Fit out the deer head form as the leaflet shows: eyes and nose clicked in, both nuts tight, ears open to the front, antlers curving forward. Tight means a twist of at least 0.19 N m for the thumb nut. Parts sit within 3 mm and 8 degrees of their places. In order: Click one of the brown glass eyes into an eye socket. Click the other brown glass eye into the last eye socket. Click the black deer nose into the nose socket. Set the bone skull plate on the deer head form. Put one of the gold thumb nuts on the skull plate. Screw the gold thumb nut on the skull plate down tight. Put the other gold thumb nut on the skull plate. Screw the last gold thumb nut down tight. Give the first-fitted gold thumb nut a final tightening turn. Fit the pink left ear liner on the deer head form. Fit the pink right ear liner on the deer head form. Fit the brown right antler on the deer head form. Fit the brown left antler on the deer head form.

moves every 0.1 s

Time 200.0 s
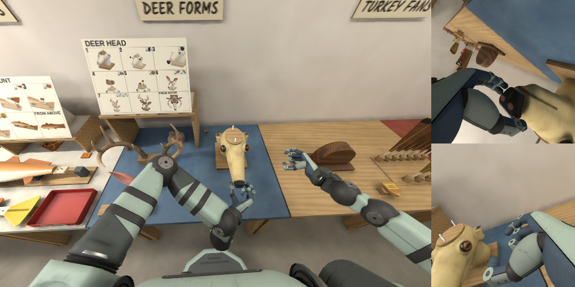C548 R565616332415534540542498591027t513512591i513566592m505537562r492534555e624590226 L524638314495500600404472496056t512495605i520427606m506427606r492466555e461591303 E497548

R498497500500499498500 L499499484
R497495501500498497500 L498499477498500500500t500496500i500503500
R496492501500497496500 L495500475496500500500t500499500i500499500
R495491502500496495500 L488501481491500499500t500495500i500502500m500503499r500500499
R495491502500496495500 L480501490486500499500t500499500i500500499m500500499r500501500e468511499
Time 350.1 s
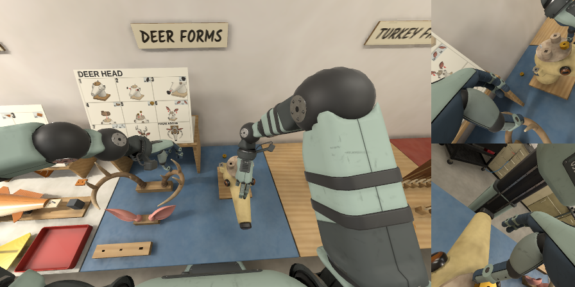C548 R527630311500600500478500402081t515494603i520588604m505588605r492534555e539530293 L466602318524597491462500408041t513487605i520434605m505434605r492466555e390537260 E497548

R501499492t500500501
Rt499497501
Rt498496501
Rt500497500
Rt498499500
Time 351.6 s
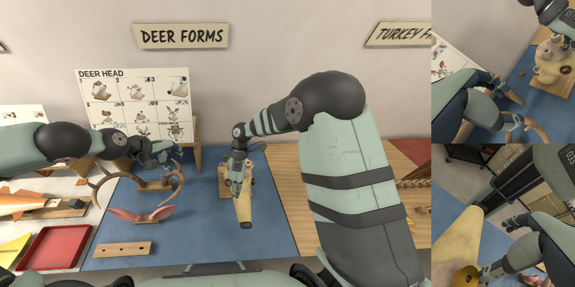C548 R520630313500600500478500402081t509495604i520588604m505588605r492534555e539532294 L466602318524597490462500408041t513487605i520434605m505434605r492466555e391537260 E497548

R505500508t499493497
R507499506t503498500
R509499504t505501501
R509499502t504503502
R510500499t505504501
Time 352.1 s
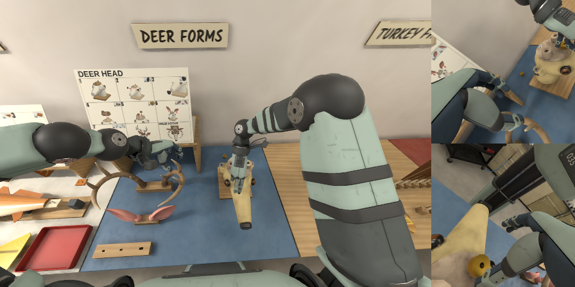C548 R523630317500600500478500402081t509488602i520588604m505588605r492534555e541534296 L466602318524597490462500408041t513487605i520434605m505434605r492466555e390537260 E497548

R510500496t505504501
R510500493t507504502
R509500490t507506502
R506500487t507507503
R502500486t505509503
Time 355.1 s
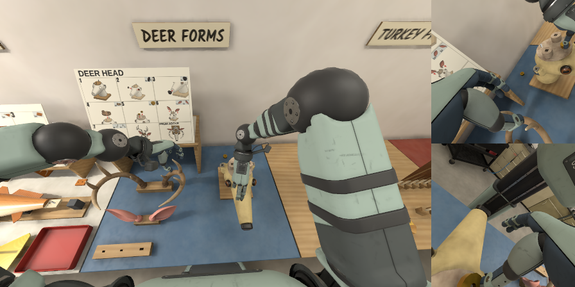C548 R524630310499600501481501402081t507491602i520588604m505588605r492534555e538530292 L467602317524597491462500408041t513487605i520434605m505434605r492466555e392537259 E497548

R498501501t526504500
R498501505t523504500
R499502508
R501503509
R504502510t511497498
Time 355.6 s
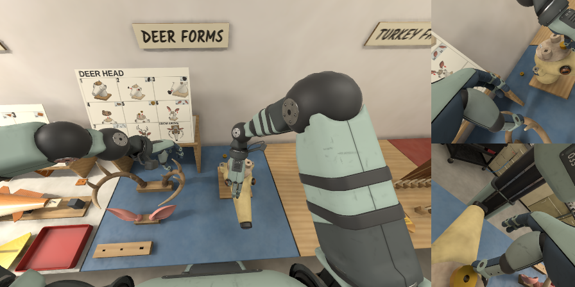C548 R520630313500600500480500402073t524502605i520588604m505588605r492534555e538532294 L466602318524597491462500408041t513487605i520434605m505434605r492466555e391537261 E497548

R507502510t507493498
R510502510t505490497
R512503509t504487497
R513503507t504484497
R514502505t505481498
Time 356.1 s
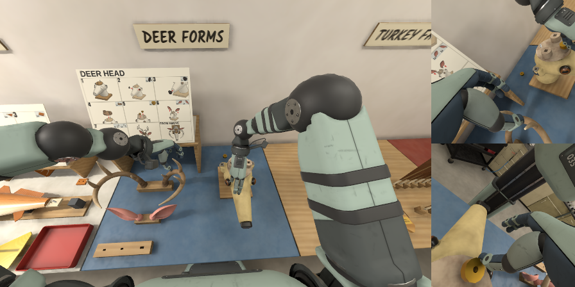C548 R523630316500600500479500402061t521514605i520588604m505588605r492534555e540534297 L466602319524597491462501408041t513487605i520434605m505434605r492466555e392537262 E497548

R515502502
R514502500t504478498
R508502497t499480497
R503500491t492491499
R499498487t490496500e500495496
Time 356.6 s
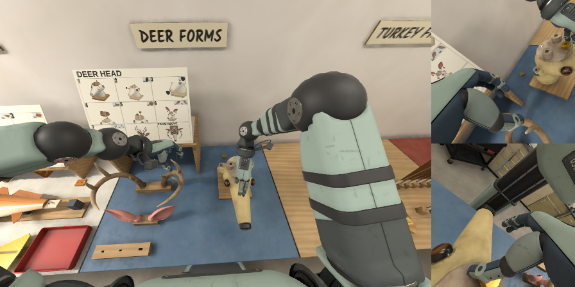C549 R526631314500600500478500402081t524494603i520588604m505588605r492534555e539532294 L466602318524597490462500408041t513487605i520434605m505434605r492466555e390537259 E497548

R497498487t490499501
R496499490t495500501
R493500494t494501500
R490500497t491502500
R488500499t489503500
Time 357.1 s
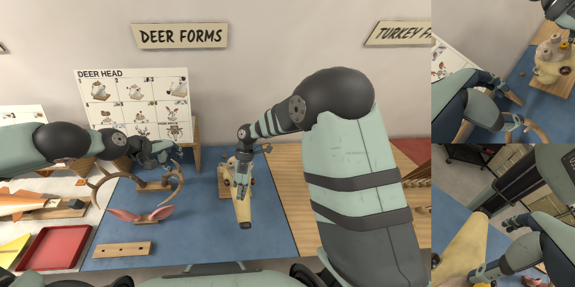C548 R524630311500600500477500403081t521489603i520588604m505588605r492534555e538530293 L466601318524597491462500408041t513487605i520434605m505434605r492466555e390537260 E497548

R488500501
R488500505t483502500
R489501509t480500499
R493502512t483495497
R499501512t490492496
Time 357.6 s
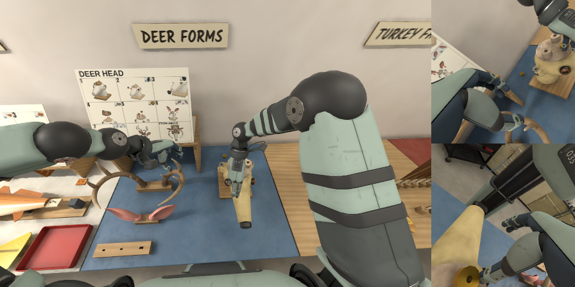C548 R520630314500600500477500403080t506495604i520588604m505588605r492534555e539532295 L466602319524597490462500408041t513487605i520434605m505434605r492466555e391537260 E497548

R504500508t502496499
R507499505t507498501
R509499503t508499502
R510499501
R511500499t505501501
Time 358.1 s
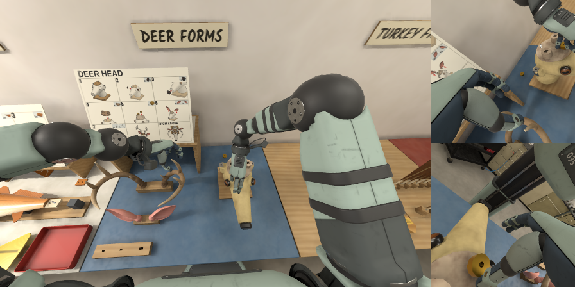C548 R522630317500600500478500402081t507490603i520588604m505588605r492534555e541534296 L466601318524597491462500408041t513487605i520434605m505434605r492466555e390537260 E497548

R511500496t506502501
R511500493t508503501
R509500490t508504502
R506500487t508507502
R503500485t505508502
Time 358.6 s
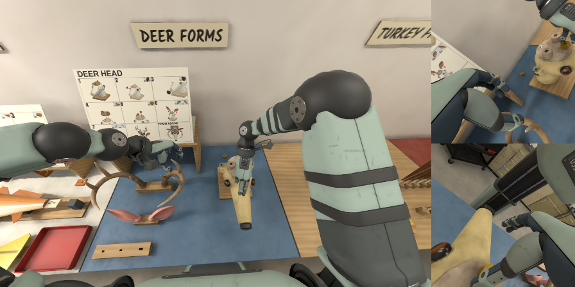C549 R526630314500600500478500402081t516487602i520588604m505588605r492534555e540532293 L466602318524597490462500408041t513487605i520434605m505434605r492466555e390537259 E497548

R501500484t502508502
R500500487
Rt497500500
R501500498t496497500
hold
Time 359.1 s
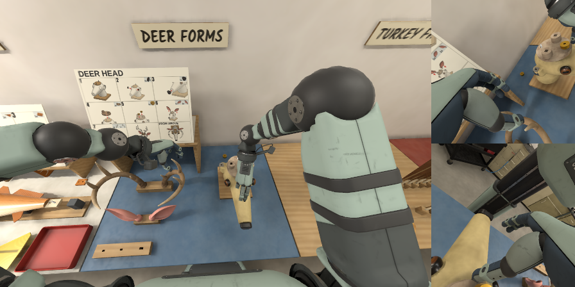C548 R527630310500600500478500402081t515493604i520588604m505588605r492534555e538530292 L466602318524597490462500408041t513487605i520434605m505434605r492466555e391537260 E497548

hold
R501499498t499499500
Rt499500500
R501499498
hold
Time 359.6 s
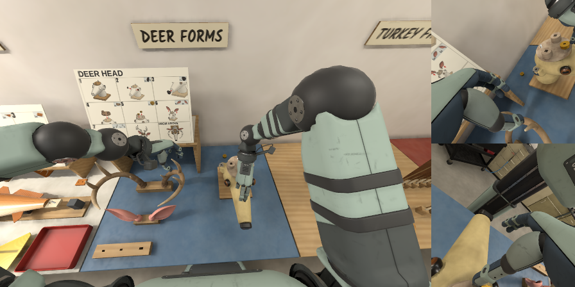C548 R527630309500600500478500402081t513491604i520588604m505588605r492534555e538530292 L466602318524597490462500408041t513487605i520434605m505434605r492466555e390537260 E497548

hold
R501495499500498500500t500501500i500495501m500498500
R501490501500496500500t500505501i500492501m500494500
R501489505500494500500t500508500i500489500m500491500
R500491510500492500500t499510500i500489500m500489500
R500495515500490500500t499510500i500490500m500489500
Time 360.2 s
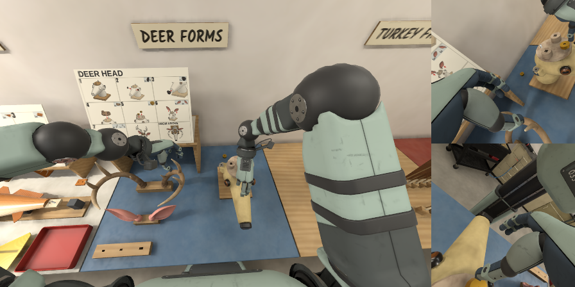C548 R527626312500600500486500401066t513499604i520576605m505579605r492534555e538529292 L466602318524597490462500408041t513487605i520434605m505434605r492466555e390537260 E497548

R499498519500488500500t499511500i500490500m500489500
R499499520500488500500t500511500i500495500m500489500
R500499520500488500500t500510500i500495500m500495500
R501502517500489500500t500504500i500495500m500495500
R501506513501490500500t500503500i500496500m500497500
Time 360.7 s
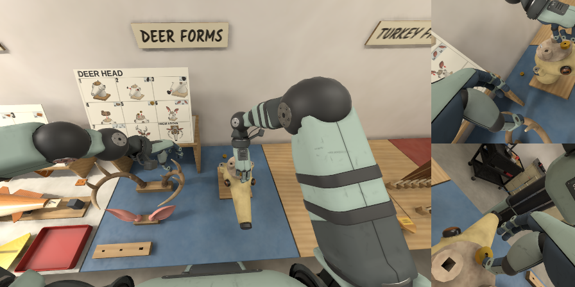C548 R526626322500600499507499400040t513513605i520566605m505566605r492534555e536535296 L466602318524597490462500408041t513487605i520434605m505434605r492466555e390537259 E497548

R501509507501493500500t500501500i500499500m500498500
R500510503500495500500t500507499i500497499m500497499r500500499
R500507500t500502500i500499500m500499500r500500501
R501503499t500504500i500498500m500498500r499500500
Rt500498501i500501501m500500501r500500501
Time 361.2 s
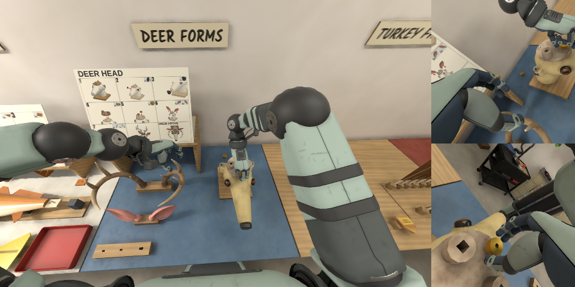C548 R526630324500600499515499401032t513518604i520562605m505562605r491534555e534539298 L466602318524597490462500408041t513487605i520434605m505434605r492466555e390537259 E497548

Rt500498500i500501500
Rt500498500
hold
hold
R501500500
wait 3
Rt500504500i500497500m500496500
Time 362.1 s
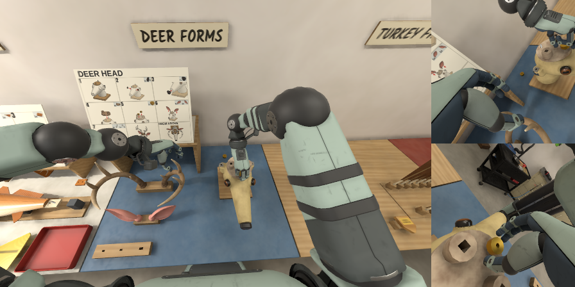C548 R526630325500600499515499401035t513516605i520563605m505563606r492534556e534540298 L466602318524597490462500408041t513487605i520434605m505434605r492466555e390537260 E497548

Rt500505500i500496500m500494500
Rt500505500i500496500
Rt500505500i500496500m500494500
Rt500504500i500496500m500494500
Rt500502500i500496500m500494500
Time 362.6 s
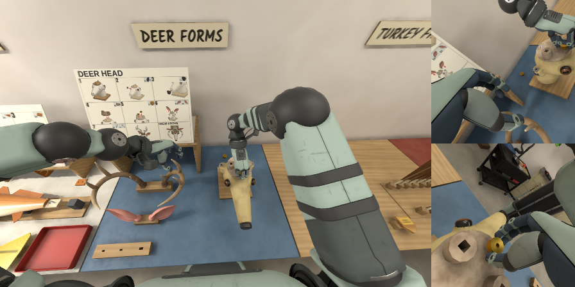C548 R526630325500600499515499401022t513521605i520557605m505555606r492534556e534540298 L466602318524597490462500408041t513487605i520434605m505434605r492466555e390537260 E497548

Rt500499499i500496500m500499499
Rt500499500i500496500
Rt501514497i499496499m500493497r500500499
Rt502527491i499491497m500487495r500500497
Ri498489496m500486495
Ri498488496m499486494
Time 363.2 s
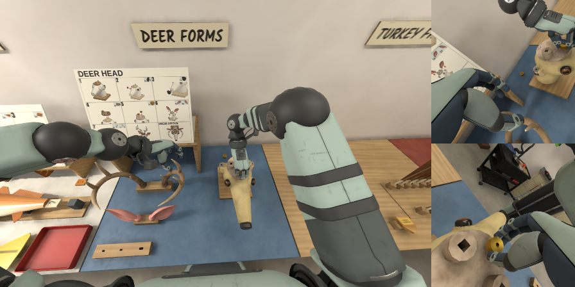C548 R526630325500600499515499401018t512524604i520555605m506553605r492534553e534540298 L466602318524597490462500408041t513487605i520434605m505434605r492466555e391537259 E497548

Rt504525490i498487495m499485493r500500498
Rt504526490r500500498
Ri498487495r500500498
Rt505530487i498485495m499484492r500500498
Rt506533484i498484494m499483491r500500498
Rr500500498
Rr500501498
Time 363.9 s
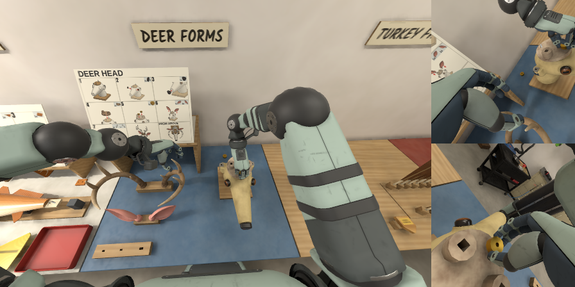C548 R526630325500600499515499401016t512524604i521555605m506552605r492534549e534540298 L466602318524597490462500408041t513487605i520434605m505434605r492466555e391537260 E497548

R503499499500504500500t506532485i496483494
R504499499500512500500
R504499499500517500500
R504499499500519500500m498483491r500501499
R503499498500520500500
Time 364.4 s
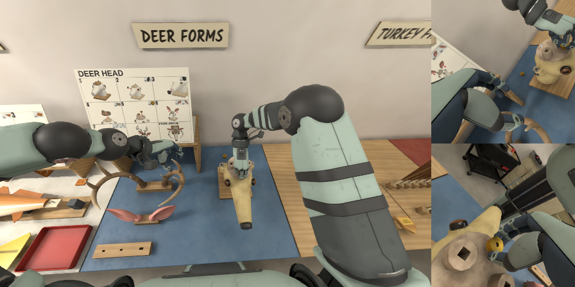C548 R526630325500600499494499400016t511524604i519555605m505552605r492535548e541539299 L466602318524597490462500408041t513487605i520434605m505434605r492466555e391537260 E497548

R503499498500520500500
R502499498500516500500m503486492
hold
R502499498500503500500
hold
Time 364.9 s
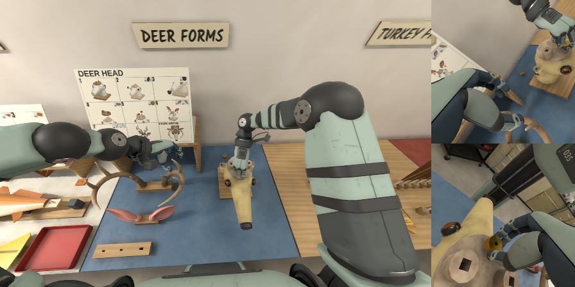C548 R526630325500600499474499404016t513524604i519555605m506551605r492536547e548538299 L466602318524597490462500408041t513487605i520434605m505434605r492466555e391537259 E497548

hold
R507499498500508500500
R508499498500516500500
R508499498500520499500
R508499498500520499500t509532485m497483492
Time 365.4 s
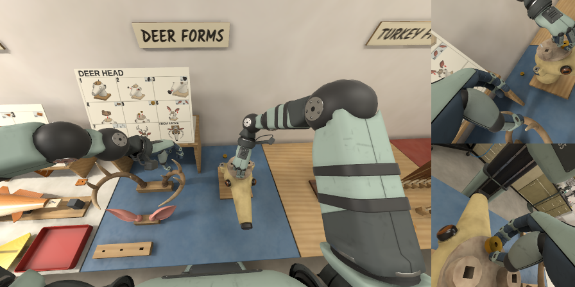C549 R526630325499600500457499410015t508525604i519554605m507552605r492536547e552537299 L466602318524597490462500408041t513487605i520434605m505434605r492466555e392537259 E497548

R507499498500520499500
R507499498500520499500
R506500498500520499500t513531485m496481490
R506500497500519499500
R506499497500513500500t515531485
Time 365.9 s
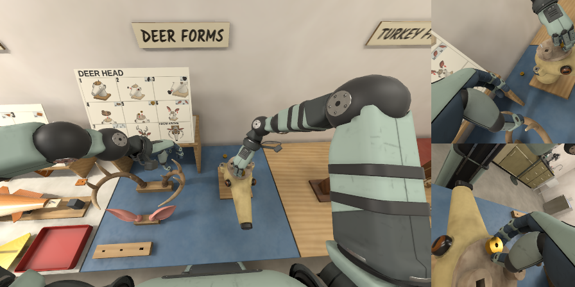C549 R526630325500600500429500429014t506526603i519554605m506551605r492536547e559534297 L466602318524597490462500408041t513487605i520434605m505434605r492466555e391537259 E497548

Rm499483491
hold
R505499496t515531485i498482493m501487493
Rt511523491i499485495m503496498
Rt503508498i500494499m500501501
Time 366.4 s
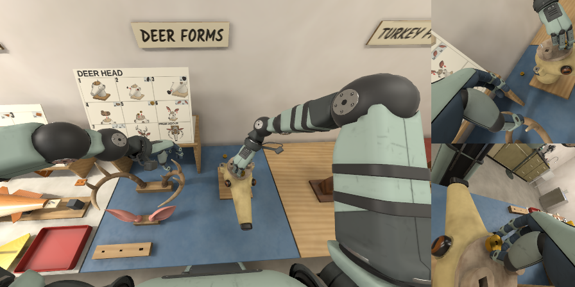C549 R526630325499600500426500432010t510528603i519557606m503543602r492536547e560534296 L466602317524597490462500408041t513487605i520434605m505434605r492466555e391537258 E497548

Rt498499500i500499500m499503501
Rt498498500i499499500
Ri499500499m499502500
Rt500499500m499502500
Rt501496500i499502499m499505500r500499501
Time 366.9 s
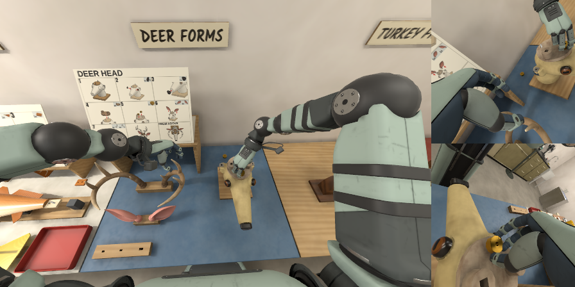C549 R526630325499600500426500433016t507525604i519558605m500548603r492536547e560534296 L466602318524597490462500408041t513487605i520434605m505434605r492466555e391537259 E497548

Rt503492500i500506500m501511501r500499503
Rt504491500i500508500m503516501r500498505
Rt504495501i501505500m506514501r500499505
Ri501500500m503507501r500499505
Ri501497500m502500500
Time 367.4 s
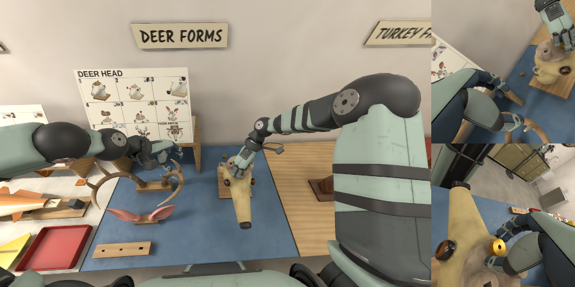C548 R526630325500600500426500432036t511516604i520565605m504565605r492534553e559534297 L466601318524597491462500408041t513487605i520434605m505434605r492466555e390537260 E497548

Rm501497500r500500502
Rt501500500
hold
hold
R501493498500496500500
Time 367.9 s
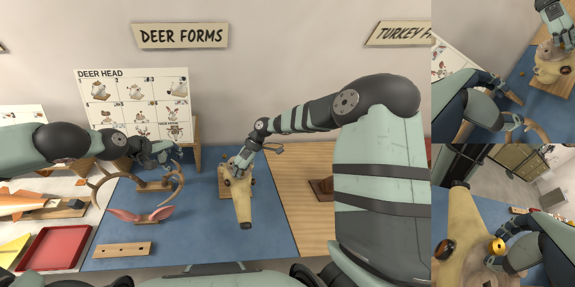C548 R526630325500600500426500432033t513516605i520562605m505562605r492534555e560534297 L466602318524597490462500408041t513487605i520434605m505434605r492466555e390537260 E497548

R500487499500492500500
R499485500500487500500
R498487500500481500500
R499492499500469500500
R500498498500459500500
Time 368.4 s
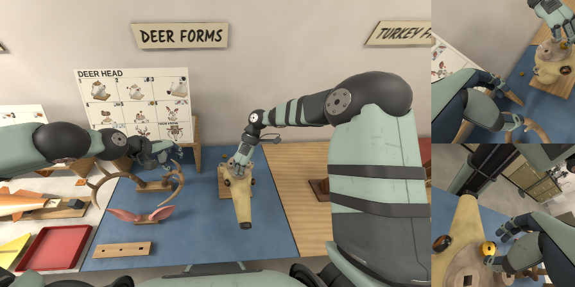C548 R526624325500600500450500413033t513516605i520562605m505562605r492534555e554534297 L466602318524597490462500408041t513487605i520434605m505434605r492466555e390537260 E497548

R500500498500457500500
R500500499500461500500
R500500498500476500500
R501500498
hold
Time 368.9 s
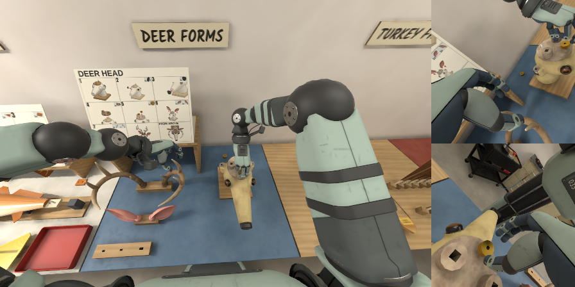C548 R526624325500600499501499400033t513516605i520562605m505562605r492534555e541536297 L466602318524597490462500408041t513487605i520434605m505434605r492466555e391537259 E497548

hold
hold
hold
Rt500499500i500501500m500499500
Rt500494501i499508502m499492497
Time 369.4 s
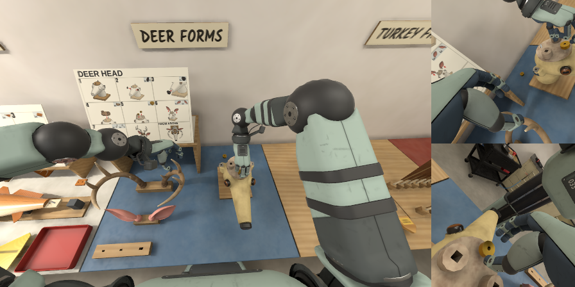C548 R526625325500600499501499400034t513516605i520563605m505562605r492534555e540536297 L466602318524597490462500408041t513487605i520434605m505434605r492466555e390537259 E497548

Rt500484501i496517501m499480483
Rt500477499i494520499m500476466
Rt500479498i494518497m500483465
Rm501494478
Rm501500490
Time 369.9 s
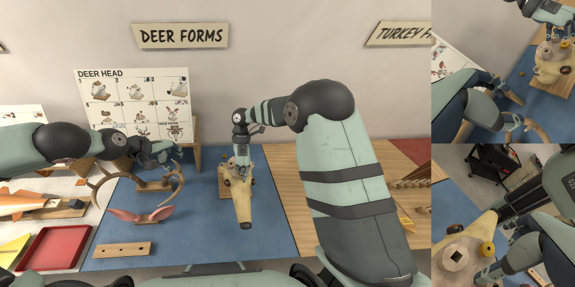C548 R526625325500600499500499400058t512491604i514588604m505536567r492534555e540536297 L466602318524597490462500408041t513487605i520434605m505434605r492466555e390537260 E497548

Rm500500495
hold
hold
hold
hold
R501499499500498500500t500506501i499494501
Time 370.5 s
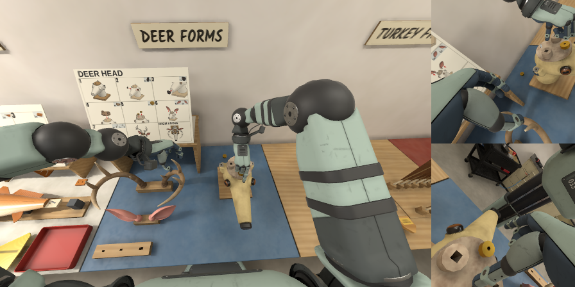C548 R526624325500600499501499400060t512490603i513589604m505536563r492534555e540536297 L466602318524597490462500408041t513487605i520434605m505434605r492466555e390537260 E497548

R501499499500497500500t500509501i499491501
R501500498500496500500t500512501i500489501
R501500498500496500500t500511500i500489500
R501499499500496500500t500511500i500489500
R501499499501497500500t500511500i500489500
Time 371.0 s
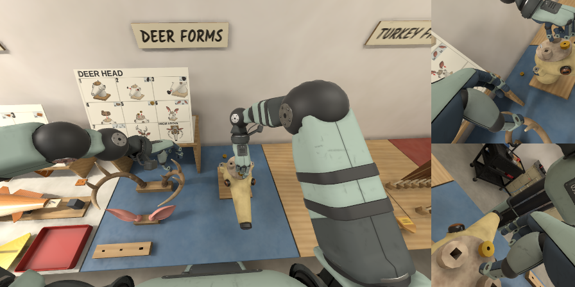C548 R526624325500600499507499400035t513506604i513571605m505536563r492534555e538537297 L466602318524597490462500408041t513487605i520434605m505434605r492466555e390537260 E497548

R501502499501497500500t500507500i500494500
R501505499500496500500t500504500i500495500
R501507499t500503500i500495500
R501508498500497500500i500496500
R501509498t500504500
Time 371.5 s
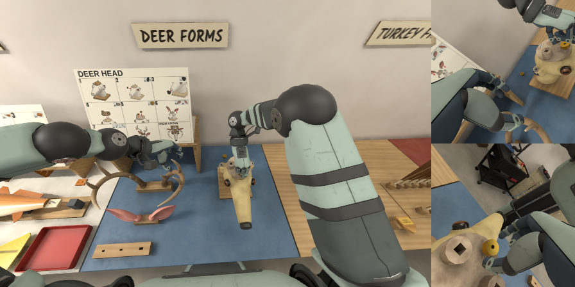C548 R526628325500600500513500401024t513513604i513563605m505536562r492534555e535538297 L466602318524597490462500408041t513487605i520434605m505434605r492466555e390537259 E497548

R501508498500498500500t500502500i500497500
R502506499t501508499i501491499m500500498r500500499
R502504499t500501500i500499500m501500500r500500501
R501502499i500502500
Rm500500501r500500501
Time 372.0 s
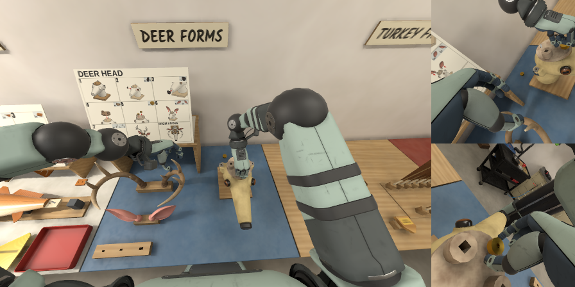C548 R526630325501600500514499401020t513517604i513561605m506536562r492534556e534540298 L466602318524597490462500408041t513487605i520434605m505434605r492466555e390537260 E497548

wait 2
Rt500502500i500499500
Rt500506500i500496500
hold
Rt500505500i500496500
Rt500504500i500496500
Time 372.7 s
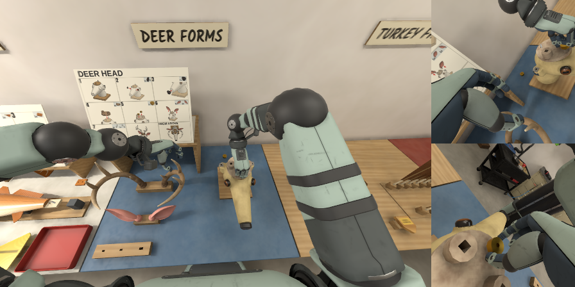C548 R526630325501600500514499401013t513521605i513558605m505536562r492534556e534540298 L466602318524597490462500408041t513487605i520434605m505434605r492466555e390537259 E497548

Rt500502500i500496500
Rt500499500i500498500
Rt500507498i500494498m500500499r500500499
Rt501515496i502487496m500500498r500500497
Rt502521493i503482494m500500497
Rm500500497
Ri502482494m500500497r500500498
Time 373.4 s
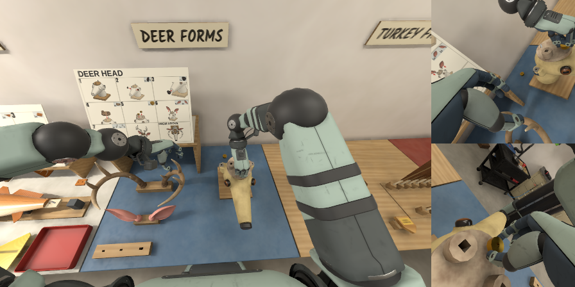C548 R526630325501600500514499401010t513524604i514556605m505536559r492534553e534540298 L466602318524597490462500408041t513487605i520434605m505434605r492466555e390537259 E497548

Rm500500497r500500498
Rr500500498
Rm500500497r500500498
hold
Rm500500498r500500498
hold
Rm500501498r500501498
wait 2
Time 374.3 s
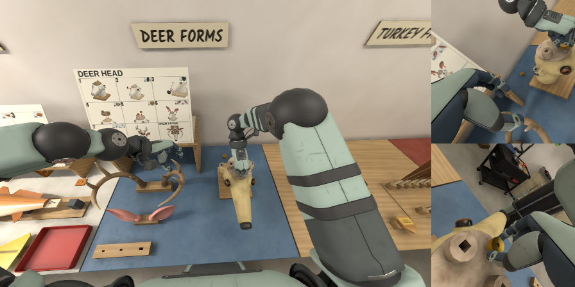C548 R526630325501600500514499401010t513524604i513556605m505537553r492535548e534540298 L466602318524597490462500408041t513487605i520434605m505434605r492466555e390537259 E497548

R502499498500507500500
R502499498500515500500m500501500r500501499
R502500498500519501500
R502500498500519501500
R501499498500520500500
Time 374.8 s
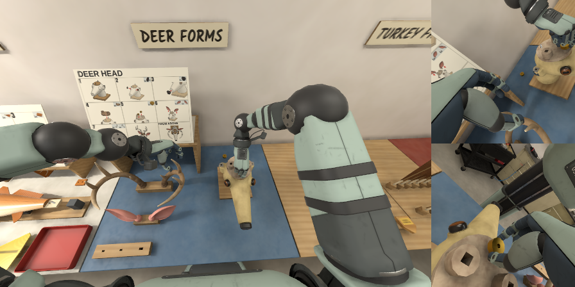C548 R526630325500600499487499401011t510524604i513555605m505538553r492536547e541539299 L466602318524597490462500408041t513487605i520434605m505434605r492466555e390537259 E497548

R501499498500518500500
R501499498500512500500
hold
Rt507520494r500501500
hold
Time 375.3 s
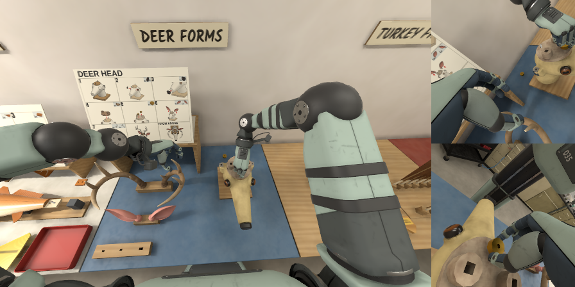C548 R526630325500600499473499404011t510523604i513555605m505538553r492536547e546538299 L466602318524597490462500408041t513487605i520434605m505434605r492466555e390537259 E497548

R500499499501501500500
R501500499501508500500e511499500
R501500499500515500500
R501499499500519500500
R501500499500518500500
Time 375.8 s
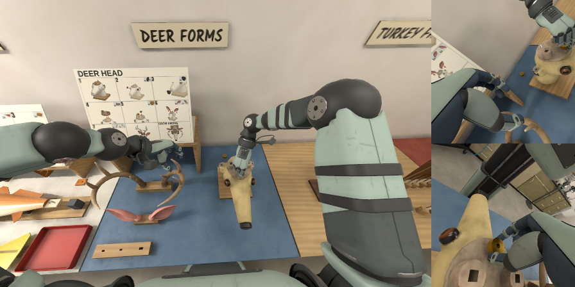C548 R526630325500600499454500411011t510524604i514555605m505538553r492537547e551537299 L466601318524597490462500408041t513487605i520434605m505434605r492466555e390537259 E497548

R501500499500512500500t508520493
hold
hold
R501500498500508500500
R501500498501515500500
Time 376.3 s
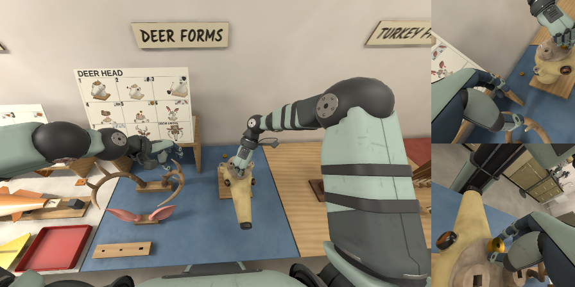C548 R526630325500600499442500419011t511524604i514555605m505538553r492537547e555536298 L466601318524597490462500408041t513487605i520434605m505434605r492466555e390537259 E497548

R501499498501519500500
R501499498500519500500
R501499498500512501500
R501499498500505500500t510520493i502484494
hold
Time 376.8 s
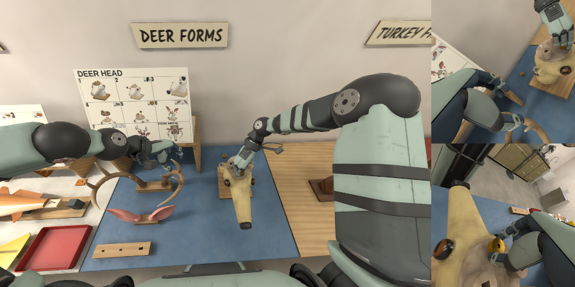C548 R526630325500600500426500432011t510524604i514555605m505538553r492537547e559534296 L466601318524597490462500408041t513487605i520434605m505434605r492466555e390537259 E497548

hold
R500499498500508500500
R501499498500516501500
R501499498500519501500
R501499498500519500500t511520493i500484495
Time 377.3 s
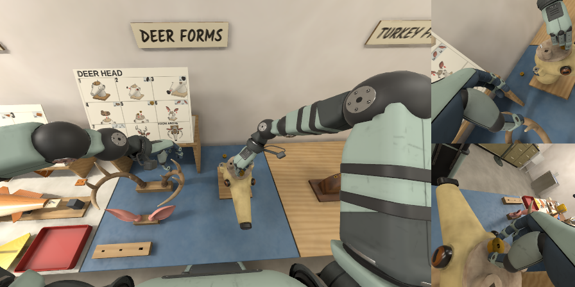C548 R526630325500600499414499448011t510523604i515555605m505538553r492537547e563533295 L466601318524597490462500408041t513487605i520434605m505434605r492466555e390537259 E497548

R501499498500512500500
hold
R499499502501501500500
Rt494514495i503483494
R500499504501502500500t492510497
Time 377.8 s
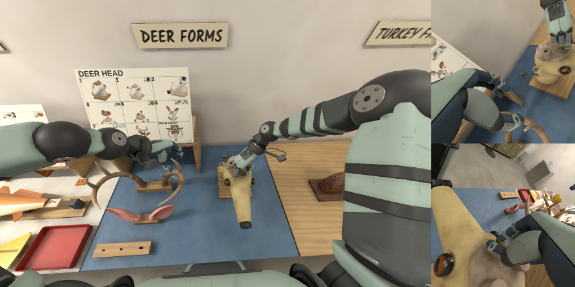C548 R526630324500600498411499455000t523534601i513552604m505538553r492537547e564532295 L466601318524597491462500408041t513487605i520434605m505434605r492466555e390537260 E497548

R501499504501508500500i503484494
R500499504501515500500i503484494
R500499504502519500500t492511496
R500499504502519500500
R501499505501512500500
